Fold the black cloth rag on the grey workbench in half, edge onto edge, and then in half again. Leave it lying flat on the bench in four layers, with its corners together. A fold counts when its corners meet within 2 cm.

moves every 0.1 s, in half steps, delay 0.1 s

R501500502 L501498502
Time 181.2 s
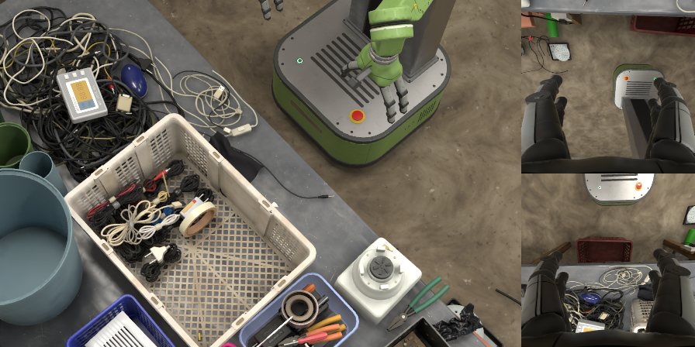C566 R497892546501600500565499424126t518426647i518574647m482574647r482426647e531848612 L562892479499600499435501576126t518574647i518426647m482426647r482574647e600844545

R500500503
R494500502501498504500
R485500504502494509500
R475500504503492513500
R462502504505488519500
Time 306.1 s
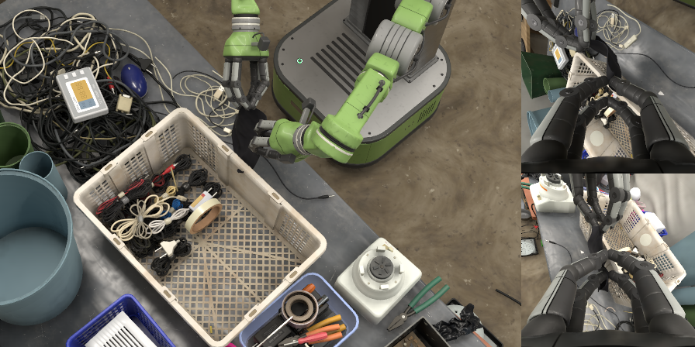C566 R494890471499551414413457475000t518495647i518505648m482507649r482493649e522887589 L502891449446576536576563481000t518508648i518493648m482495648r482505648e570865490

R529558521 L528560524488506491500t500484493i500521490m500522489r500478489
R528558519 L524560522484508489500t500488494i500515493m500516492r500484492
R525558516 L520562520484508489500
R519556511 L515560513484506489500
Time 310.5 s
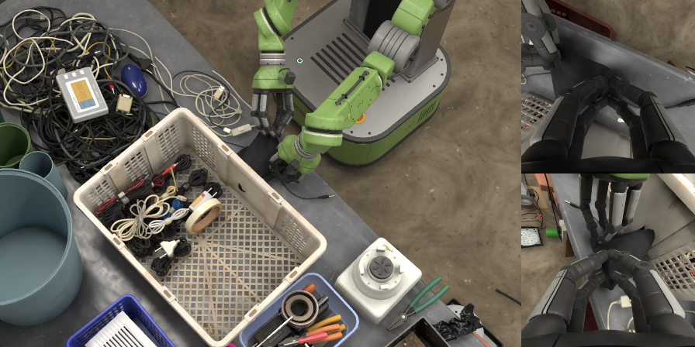C566 R509933477500551414413457475000t518495647i518505648m482507649r482493649e530901604 L515939455471595509581529450000t518508648i518492648m482495649r482505649e576897511

hold
hold
hold
hold
hold
L501498502
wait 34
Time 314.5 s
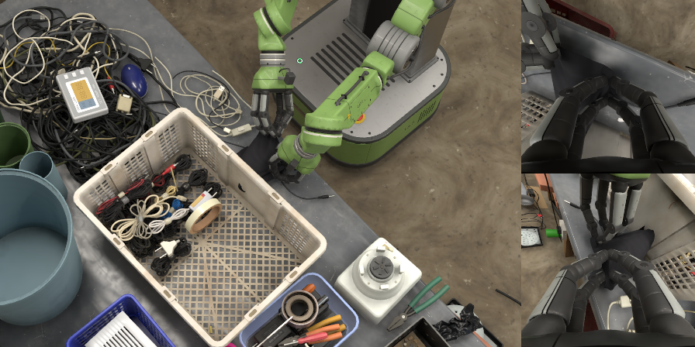C566 R509933477500551414413457475000t518495647i518505648m482507649r482493649e530901604 L515939455471595509581529450000t518508648i518492648m482495649r482505649e576897511

hold
hold
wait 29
L503500500
L504500499t500492496i500511495m500511494r500489494
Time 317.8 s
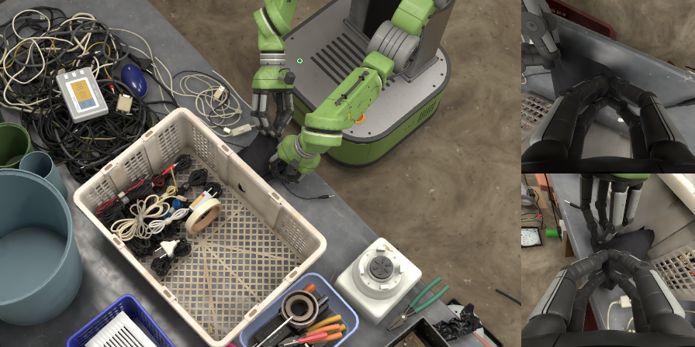C566 R509933477500551414413457475000t518495647i518505648m482507649r482493649e530901604 L515939455471595509581529450000t518508648i518492648m482495649r482505649e576897511

L508498497t500502497i500499497m500498497r500502497
L509496495t500511498i500490498m500488498r500512498
L511494494501498502500t500512499i500487499m500486499r500514499
L509490493t500511500i500487500
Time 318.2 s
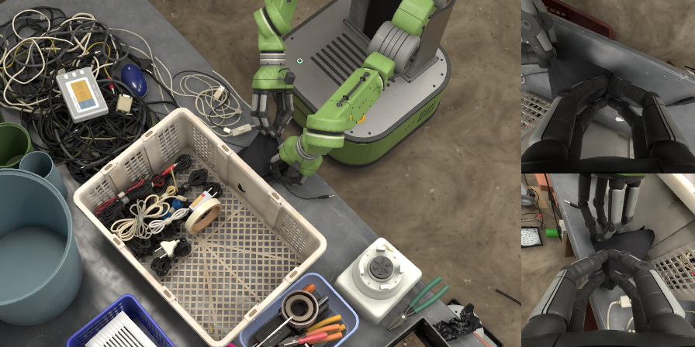C566 R509933477500551414413457475000t518495647i518505648m482507649r482493649e530901604 L516939454471595509581529450003t518510646i518491646m482492646r482508646e577897510

L508480494504494505500t500504500i500493501
L508468494503490508500i500498500
L508460497505486509500
R500498503 L505458496507486512500
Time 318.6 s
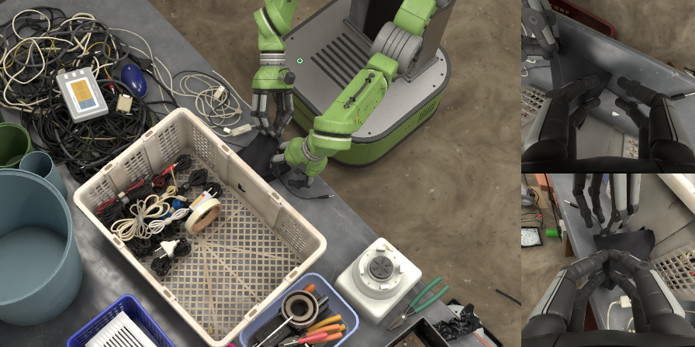C566 R509933477500551414413457475000t518495647i518505648m482507649r482493649e530901604 L518936452468594510583533454025t518520646i518479646m482480647r482520647e578896509

L499464498509482515500
L491472502511478517500
L486480505512476519500
L483484508513474520500
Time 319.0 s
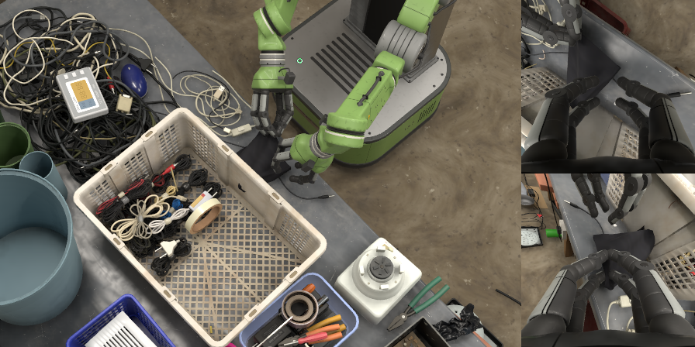C566 R509933477500551414413457475000t518495647i518505648m482507649r482493649e530901604 L517928451457590510584544468025t518520646i518480646m482480647r482520647e580894509

L481484508512472521500
L481486508512472521500
L482488509513472523500
L482488509514472522500
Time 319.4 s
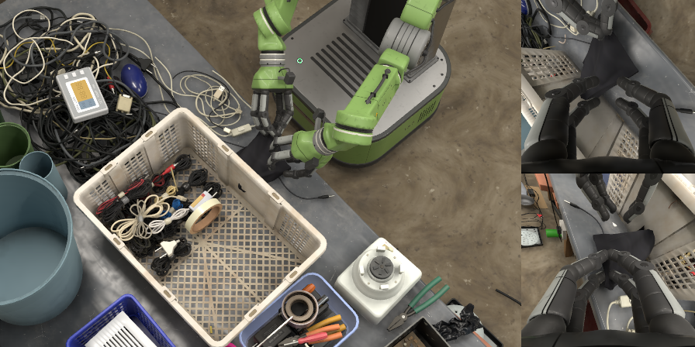C566 R509933477500551414413457475000t518495647i518505648m482507649r482493649e530901604 L513925452443582508581558488024t518520646i518480646m482480647r482520647e583896513

L482488509513472520500
L479486509512472521500
L480488510513472523500
L482486509513472523500
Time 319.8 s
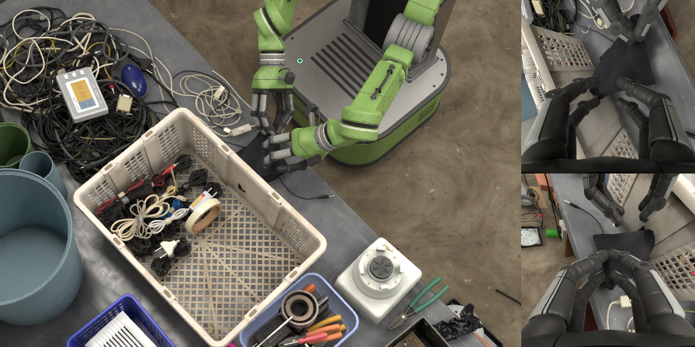C566 R509933477500551414413457475000t518495647i518505648m482507649r482493649e530901604 L508922454430572503572569510024t518520646i518480646m482480647r482520647e586899518

L478490507512474521500
L474494505512474521500
L472500504510474520500
L471504502510476520500
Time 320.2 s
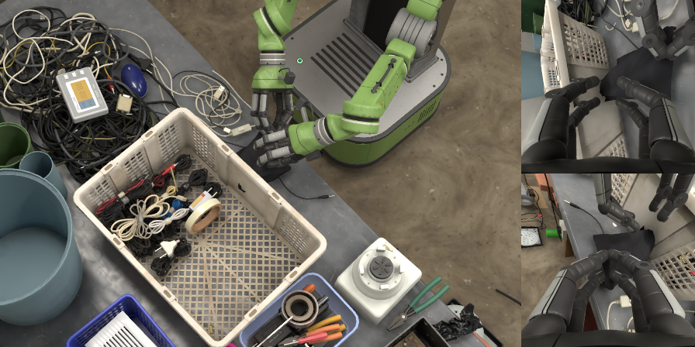C566 R509933477500551414413457475000t518495647i518505648m482507649r482493649e530901604 L503920455420560495556577529024t518520646i518480646m482480647r482520647e588902524

L470504503510476520500
L470504503509476518500
L477502503505482514500
L484502502505488509500
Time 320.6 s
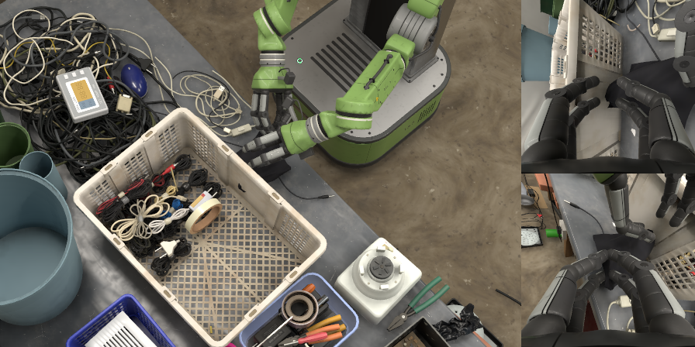C566 R509933477500551414413457475000t518495647i518505648m482507649r482493649e530901604 L497921454415550485540581544024t518520646i518480646m482480647r482520647e590905528

L491500502502494506500
hold
L501498502
hold
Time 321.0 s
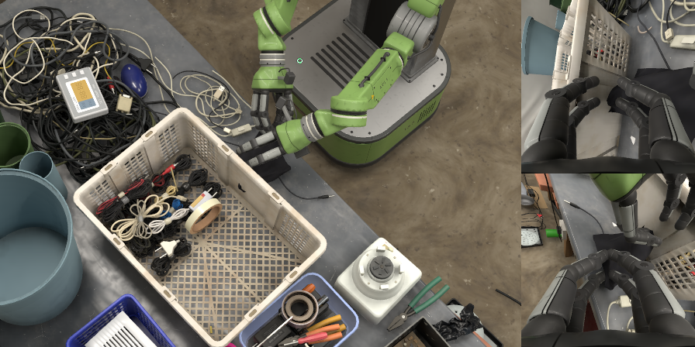C566 R509933477500551414413457475000t518495647i518505648m482507649r482493649e530901604 L494921454414547481533581548024t518520646i518480646m482480647r482520647e590905530

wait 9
L500500500t500495500i500504500m500506500r500494500
L497502500
L496504498i500504500
R502498499 L495506496t500495500i500504500m500506499r500494499
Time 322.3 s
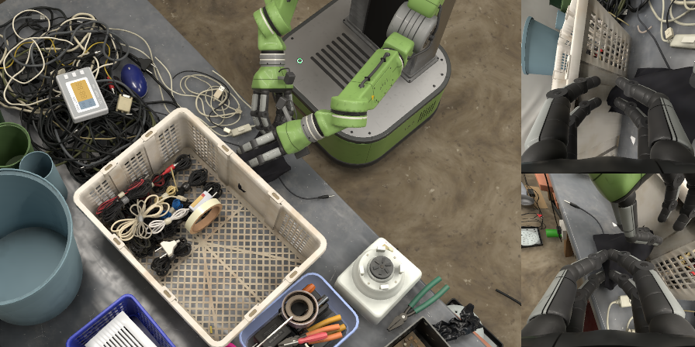C566 R509933477500551414413457475000t518495647i518505648m482507649r482493649e530901604 L494922454414547481533581548019t518516646i518482646m482484647r482516647e590906529

L495506496t500495500i500504500m500506499r500494499
L495506496i500504500m500505500r500495500
R501500502 L495508496t500495500i500504500m500505500r500495500
R503500500 L496508495t500495500i500504500m500504500r500496500
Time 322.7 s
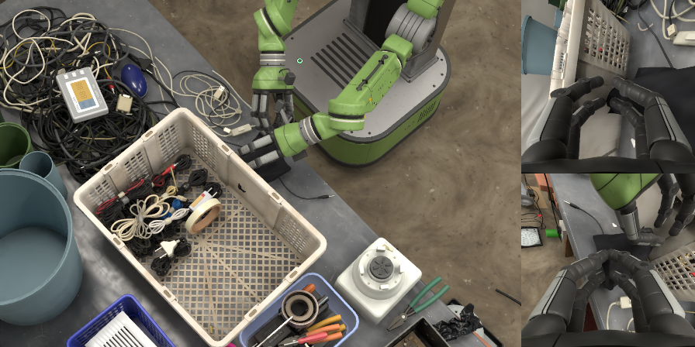C566 R509933476500551414413457475000t518495647i518505648m482507649r482493649e530900604 L493923453414547481533581548009t518511646i518486646m482490646r482510646e589906528

L498508497i500504500m500505500r500495500
L498508497500500497500t500496500i500504500
R503500500 L499508498502500496500i500504500
L499508498504500495500i500504500
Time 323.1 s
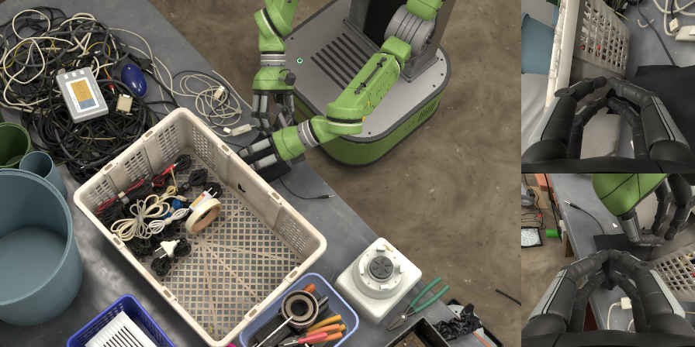C566 R509934476500551414413457475000t518495647i518505648m482507649r482493649e530900604 L492925452414547481534581548000t518506646i518491646m482493647r482507647e589906527

L500510497504500495500t500498500i500505500m500504499r500496499
R502498499 L500510497505500496500t500495500i500506500m500507499r500493499
L502510499505498496500i500506499
R503500500 L502510499504498495500i500508499
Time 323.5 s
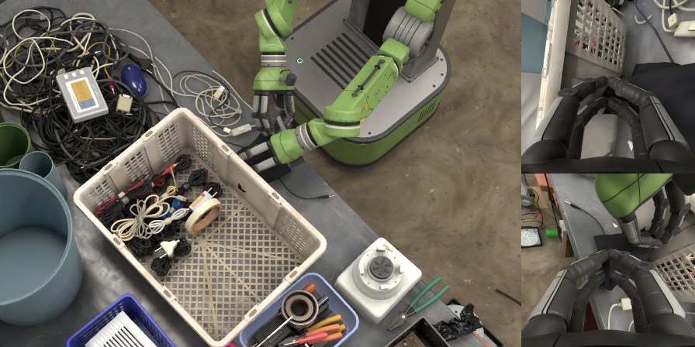C566 R509934476500551414413457475000t518495647i518505648m482507649r482493649e530900603 L492928451416551482537578550000t518505648i518492648m482494648r482506648e588905526

R503500500 L500510500504500495500t500492496i500511495m500511495r500489495
L499508498504500495500t500486493i500520490m500520490r500480490
R503498498 L500510497504500495500t500480489i500527484m500527484r500473484
L500510497i500528484m500528484r500472484
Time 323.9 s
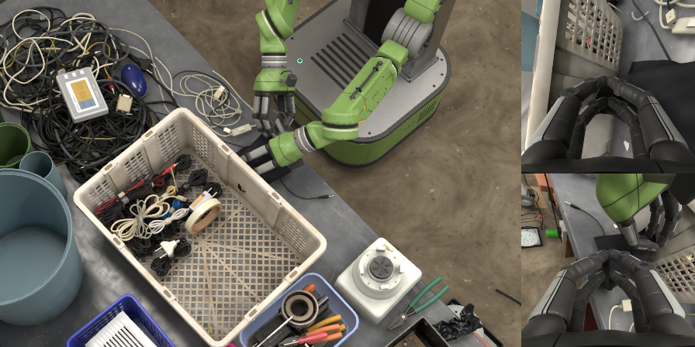C566 R510934475500551414413457475000t518495647i518505648m482507649r482493649e530900603 L492930451418554483539576553000t518504648i518493648m482494648r482506648e587905525

R504498499 L503510498505500496500
L503508498505500496500
R503498500 L503508498504500495500
R502500499 L502510499504500495500
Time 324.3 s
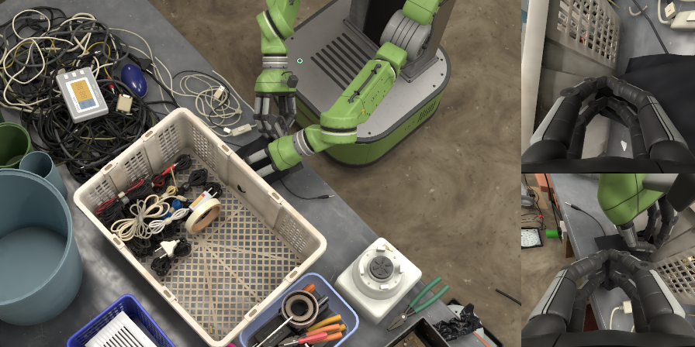C566 R510934475500551414413457475000t518495647i518505648m482507649r482493649e530900603 L492932450419557485541573555000t518503648i518493648m482495648r482505648e586904523

R502500499 L500510497
R502500499 L500510497502500496500
R503500500 L502510499504500495500
R503500500 L502508499504500495500
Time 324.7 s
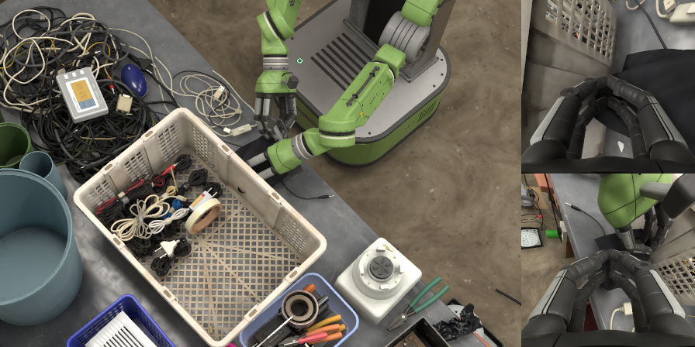C566 R511934474500551414413457475000t518495647i518505648m482507649r482493649e530900602 L492935449421559486543571556000t518503648i518493648m482495648r482505648e585904522

L502508496505500496500
L502508496505500496500
L500510497504500495500
L502508499502500496500
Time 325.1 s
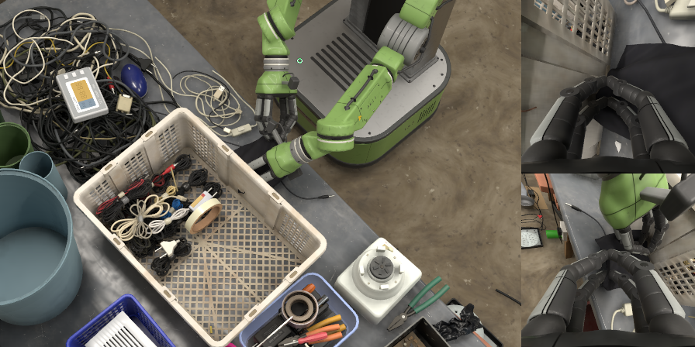C566 R511934474500551414413457475000t518495647i518505648m482507649r482493649e530900602 L493937448423562488545567558000t518503648i518493648m482495648r482505648e584903520

L502504499
R501498502 L502502499502500499500
hold
hold
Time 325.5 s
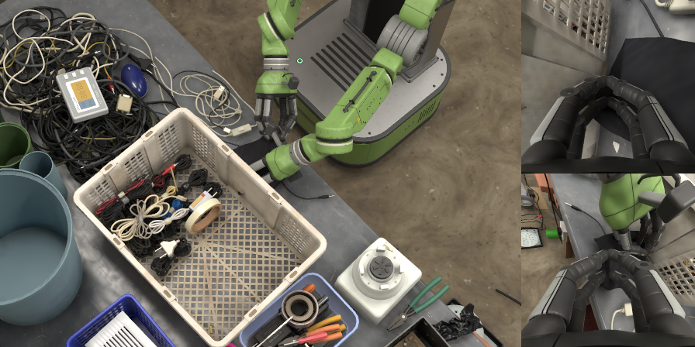C566 R511934474500551414413457475000t518495647i518505648m482507649r482493649e530900602 L493939447424564489547566559000t518503648i518493648m482495648r482505648e583903519

L500498503
hold
hold
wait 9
L501496502497500500500
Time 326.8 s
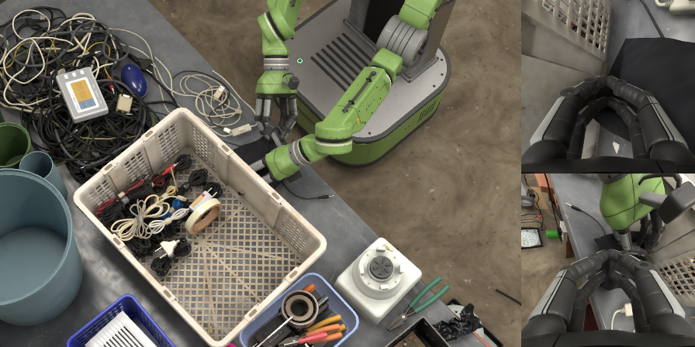C566 R511934474500551414413457475000t518495647i518505648m482507649r482493649e530900602 L493939448424564490547565559000t518503648i518493648m482495648r482505648e583903518

L501494502496502501500
R498498501 L500490500492504503500
R497498500 L500488500491504505500
R496498498 L500488500490504503500
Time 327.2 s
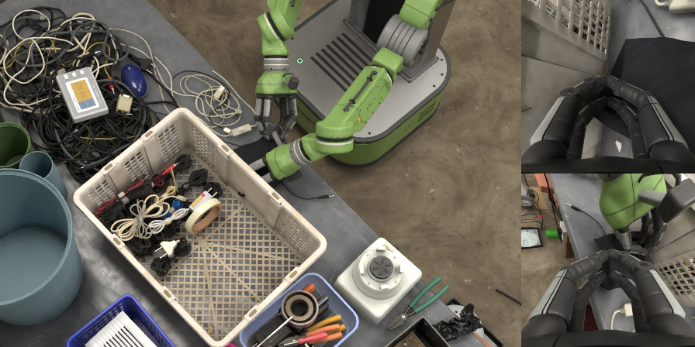C566 R511934474500551414413457475000t518495647i518505648m482507649r482493649e530900602 L493938447423563488547568556000t518503648i518493648m482495648r482505648e583903519

R493498498 L501488502490506503500
R492498496 L498486501491506502500
R492498496 L497488500492504503500
R492498496 L495490496
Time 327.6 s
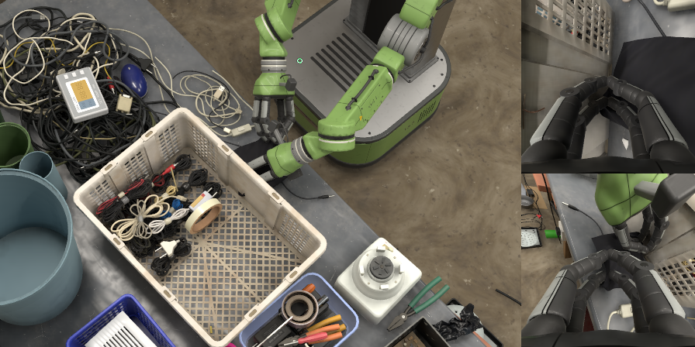C566 R509934473500551414413457475000t518495647i518505648m482507649r482493649e530900601 L493935447422561487548572550000t518503648i518493648m482495648r482505648e584903520

R492498496 L494494495
R492498496 L491494495m500527484
R492498496 L488496494
R494498495 L489496496t500501499i500503499m500500499r500498498
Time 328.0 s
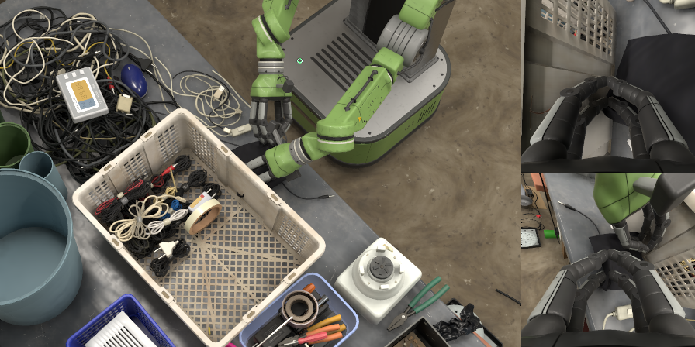C566 R508934472500551414413457475000t518495647i518505648m482507649r482493649e529900599 L491935446421560487547573549000t518503648i518493648m482496648r482506648e583903519

R495498496 L489498496
L491498495r500498498
L489496493t500497498i500504497m500502498r500495497
L488496494t500491496i500512494m500510495r500487494
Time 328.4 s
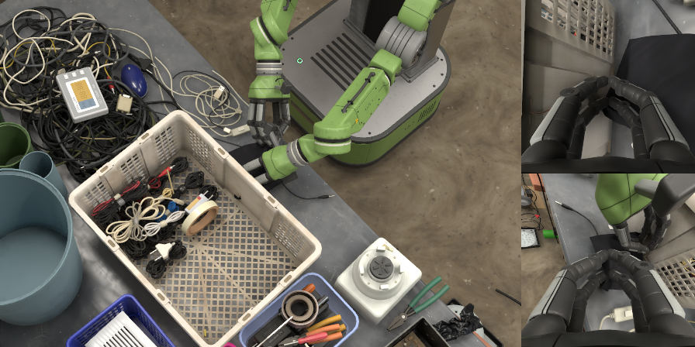C566 R507934471500551414413457475000t518495647i518505648m482507649r482493649e529900598 L490935445421560487547573549000t518506648i518493648m482496647r482508648e582903518

L488496494t500489495i500516492m500513493r500483492
L491496495t500479490i500527485m500526485r500470484
L492498496i500527485
L494498499m500525486
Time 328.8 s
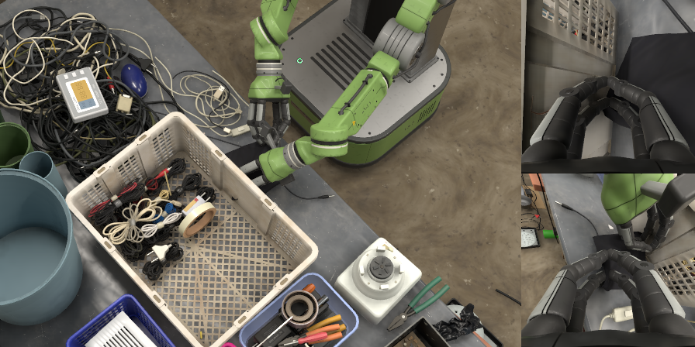C566 R507934471500551414413457475000t518495647i518505648m482507649r482493649e529900598 L488934443421560487547573549000t518504647i518494647m482497646r482507648e581902516

hold
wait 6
L498500501499502498500
L498502501
R501498504 L500506503500502500500
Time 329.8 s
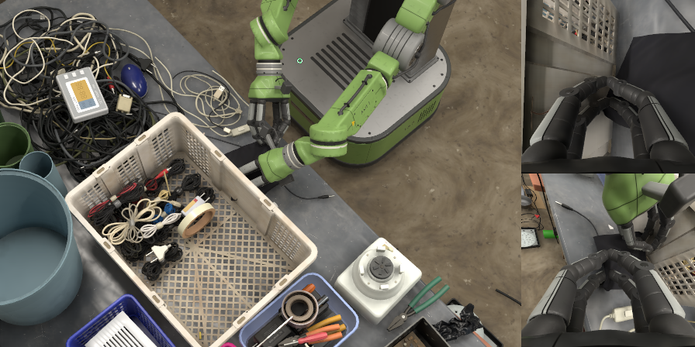C566 R507934471500551414413457475000t518495647i518505648m482507649r482493649e529900598 L488935443421560487547573549000t518503647i518493648m482497647r482507648e580902516

R501500504 L498510504500502500500
R502500503 L500512503500502500500
R502500503 L500510503r500471484
R502498506 L501510502
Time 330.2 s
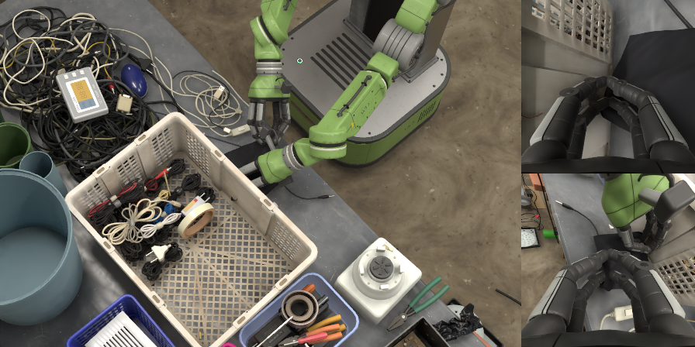C566 R507934471500551414413457475000t518495647i518505648m482507649r482493649e529900599 L488937444421560487548573548000t518503647i518493648m482497647r482507648e580902516

R502498506 L500508503
L500508500
hold
R501500502 L501502502
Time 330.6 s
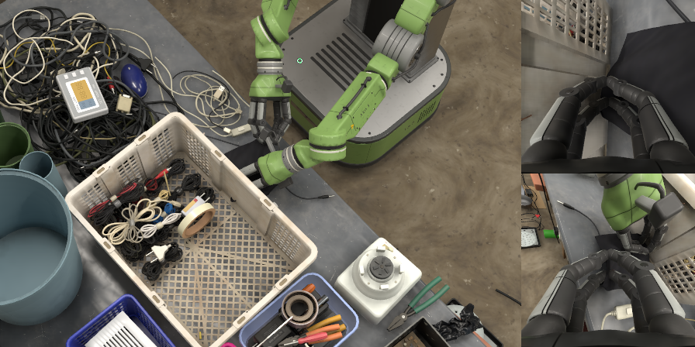C566 R507934472500551414413457475000t518495647i518505648m482507649r482493649e529900599 L487939444421560488548574548000t518503647i518493648m482497647r482507648e580903515

hold
hold
hold
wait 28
L500500500501498502500
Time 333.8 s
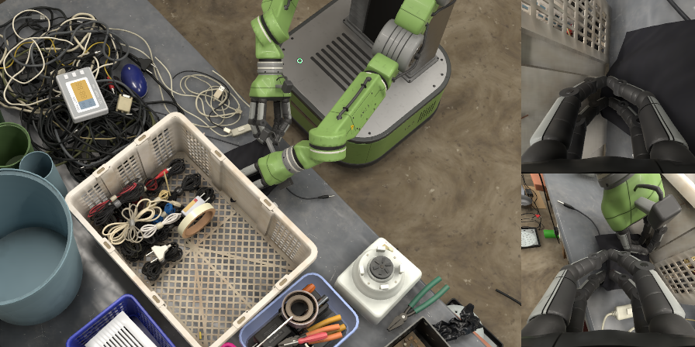C566 R507934472500551414413457475000t518495647i518505648m482507649r482493649e529900599 L488939444421560488548573548000t518503647i518493648m482496648r482506648e580903515

R500498500 L500500500505494504500
R498498497 L500498500512488506500
R496498495 L500498500515484506500
R495498494 L499498498516482508500
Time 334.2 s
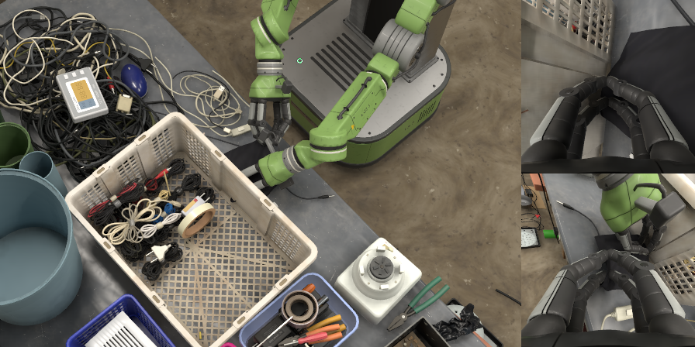C566 R507934471500551414413457475000t518495647i518505648m482507649r482493649e529900599 L488939443420559486543572554000t518503647i518493648m482496648r482506648e581903516

R496498495 L497498500516484508500
R498498497 L498498501513486507500
R499500498 L498498501509490505500
hold
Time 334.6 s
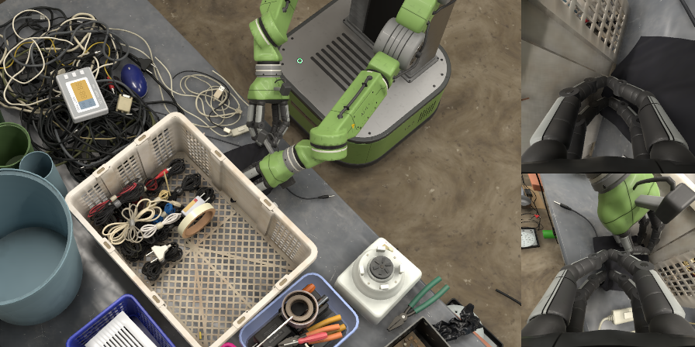C566 R506934470500551414413457475000t518495647i518505648m482507649r482493649e528900597 L487938443419557483534567566000t518503647i518493648m482496648r482506648e581903517

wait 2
L501500502
L501506502
L501512502
L501516502
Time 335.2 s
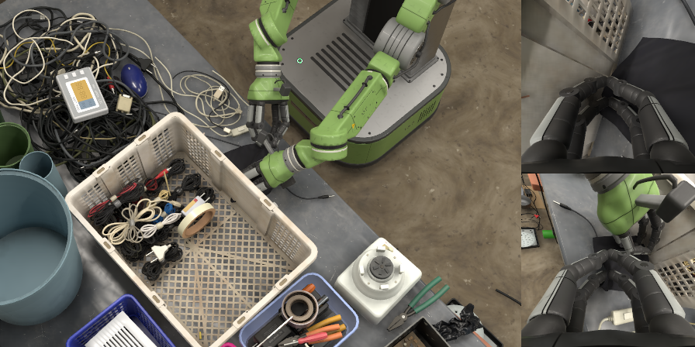C566 R506934470500551414413457475000t518495647i518505648m482507649r482493649e528900597 L487939443419556483533567567000t518503647i518493648m482496648r482506648e581903517

L501520502
L500522500
R499500498 L500522500m500528484
L500524500
